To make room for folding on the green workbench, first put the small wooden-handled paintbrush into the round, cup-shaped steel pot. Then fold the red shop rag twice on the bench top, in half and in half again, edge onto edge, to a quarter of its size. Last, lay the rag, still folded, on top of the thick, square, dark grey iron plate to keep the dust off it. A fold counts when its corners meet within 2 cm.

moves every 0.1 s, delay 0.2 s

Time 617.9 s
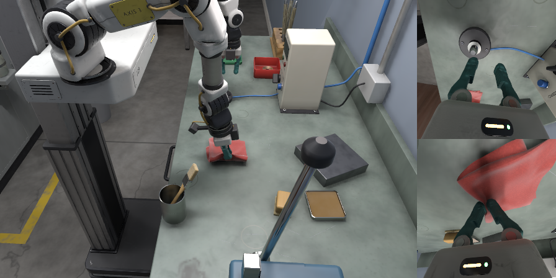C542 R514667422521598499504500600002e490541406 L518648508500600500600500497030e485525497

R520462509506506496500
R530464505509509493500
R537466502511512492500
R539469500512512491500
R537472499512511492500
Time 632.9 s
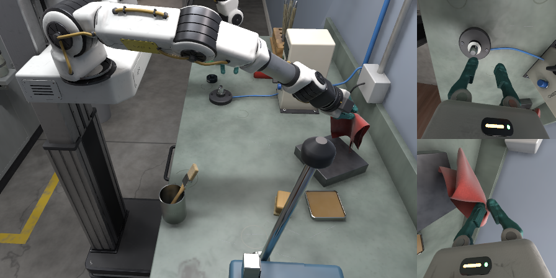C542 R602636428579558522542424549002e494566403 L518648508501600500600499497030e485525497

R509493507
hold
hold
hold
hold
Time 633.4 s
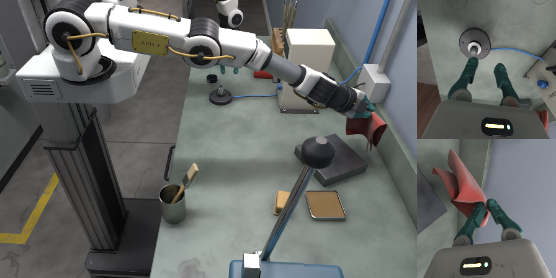C542 R612634429584551520540418542002e495577418 L518648509501600500600499497030e485525497

hold
R497498500
hold
hold
hold
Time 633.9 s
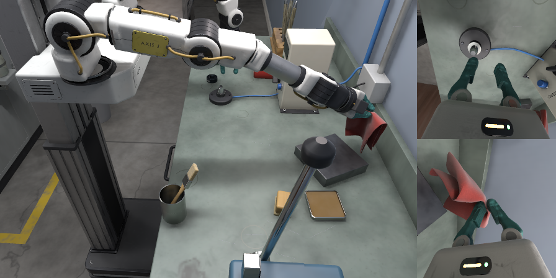C542 R612634429584551520539418542002e495577418 L518648508501600500600500497030e485525497

hold
hold
hold
hold
hold
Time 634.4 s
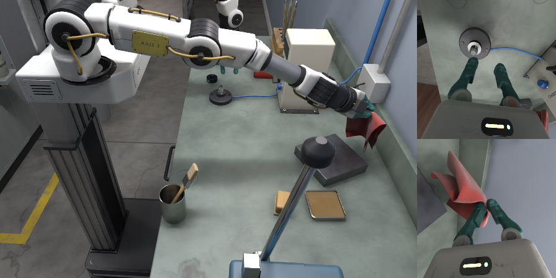C542 R612634429584551520539418542002e495577418 L518648508501600500600499497030e485525497

hold
hold
hold
hold
hold
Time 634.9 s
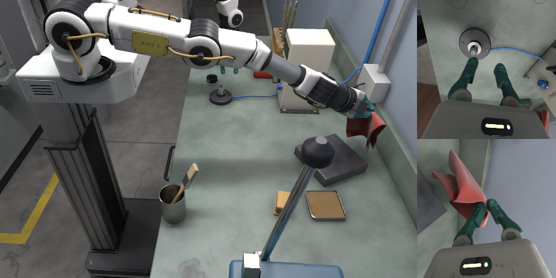C542 R612634429584551520539418542002e495577418 L518648508501600500600499497030e485525497

hold
hold
hold
hold
hold
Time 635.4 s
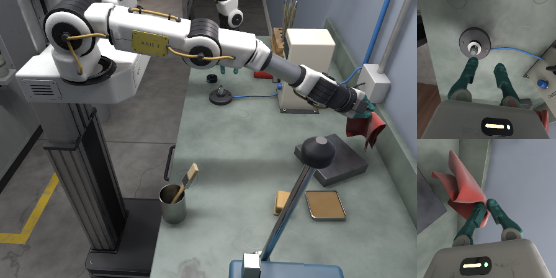C542 R612634429584551520539418542002e495577418 L518648508501600500600499497030e485525497

hold
hold
hold
hold
hold
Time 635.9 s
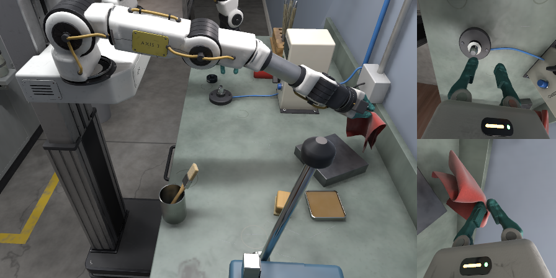C542 R612634429584551520539418542002e495577418 L518648508501600500600499497030e485525497

hold
hold
hold
hold
hold
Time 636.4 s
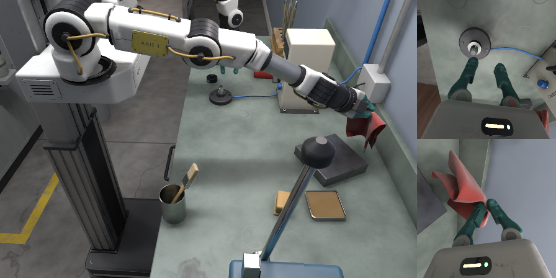C542 R612634429584551520539418542002e495577418 L518648508501600500600499497030e485525497

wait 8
R498502500499500500500
R498506500497500499500
R497512502495500498500e494529507
R494516500496501498500
R491517494497502499500e499507498
R489512492499502501500e504485490
R484514495500501503500e505482478
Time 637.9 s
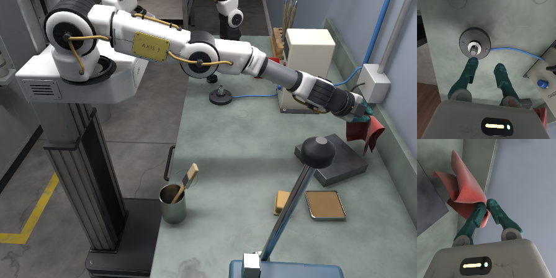C542 R612639430584551517539420546002e493586420 L518648508501600500600500497030e485525497

R483512501501500504500e500490470
R481505500501499504500e495497457
R476500495502499504500
R470502490503500505500
R466511488503501506500
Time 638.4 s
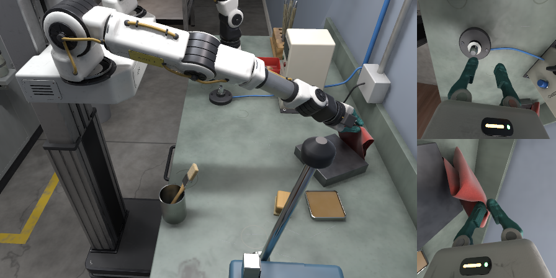C542 R606646427582555515543422545002e494582409 L518648508501600500600500497030e485525497

R465519488503502508500
R467524489502502508500
R470525490501501508500
R474526491500501508500
R477523492499501507500
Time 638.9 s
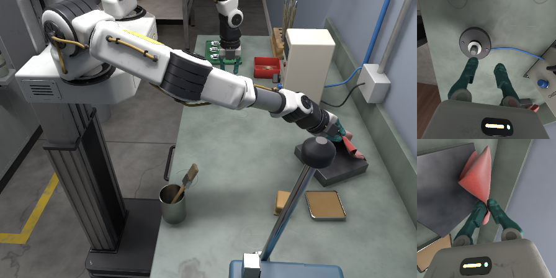C542 R592651421577562515552425541002e487581389 L518647508501600500600499497030e485525497

R480520493499501506500
R485515495499501504500
R490510497
R493506499
R496502500500500501500
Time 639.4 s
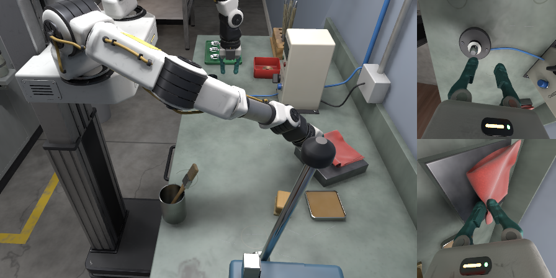C542 R583661417571569514560431541002e485582385 L518648508501600500600500497030e485525497

hold
hold
hold
hold
hold
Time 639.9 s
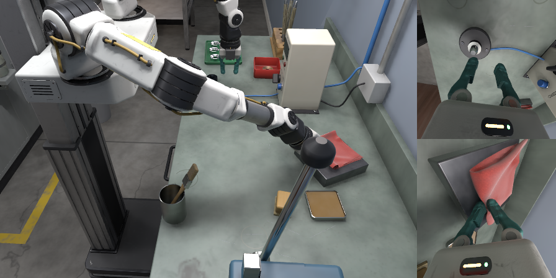C542 R581663417570570513561432541002e485583385 L518648508501600500600499497030e485525497

hold
hold
hold
R499498501500500500522
hold
hold
R498499500
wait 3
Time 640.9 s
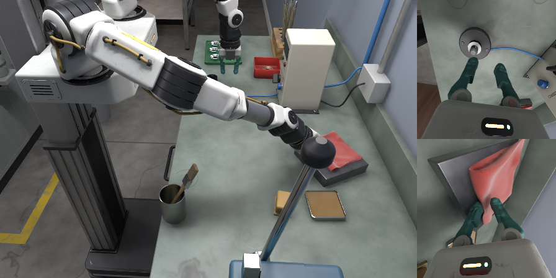C542 R582663417570570514560432541021e485582385 L518648508501600500600499497030e485525497

hold
R498501500500500500515
R497501499
R495504498
R494503498
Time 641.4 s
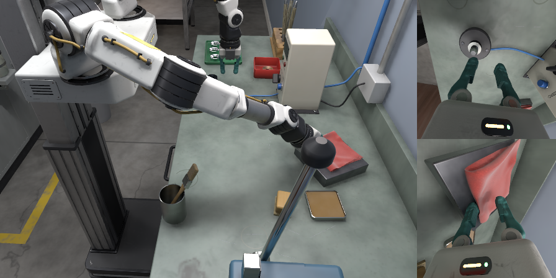C542 R582661418570570514560431541033e485582385 L518648509501600500600499497030e485525497

R492497497e495500492
R486484497e491491483
R481468497e486480475
R476452497e484467472
R476451498e484464476
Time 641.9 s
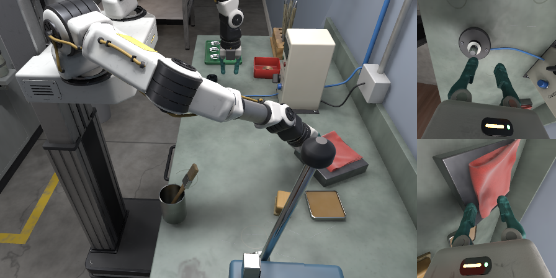C542 R579660416570570513561432541038e483581381 L518648508500600500600500497030e485525496

R480459498e488468483
R487474500e492479491
R494488500
hold
hold
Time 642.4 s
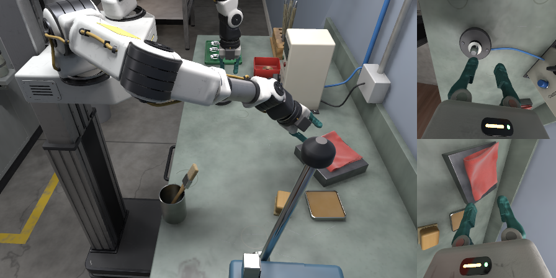C542 R569640415570570513560432541038e475567370 L518647508501600500600499497030e485525497

hold
R498498501
hold
hold
hold
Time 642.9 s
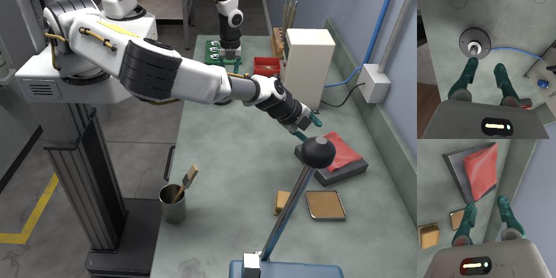C542 R569640415570570513561432541038e475566370 L518647508501600500600499497030e485525497

hold
hold
hold
hold
hold
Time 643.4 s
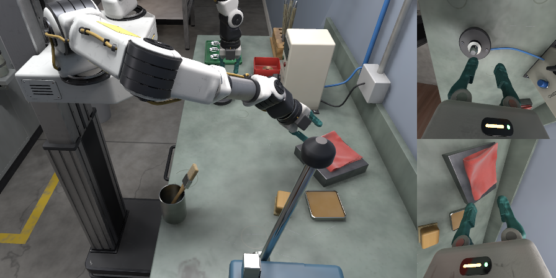C542 R569640415570570513561432541038e475566370 L518648508501600500600500497030e485525497

hold
hold
hold
hold
hold
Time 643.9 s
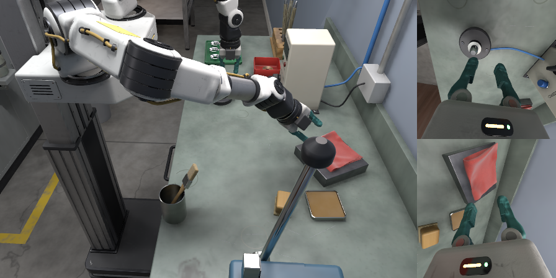C542 R569640415570570513561432541038e475566370 L518647508501600500600499497030e485525497

done
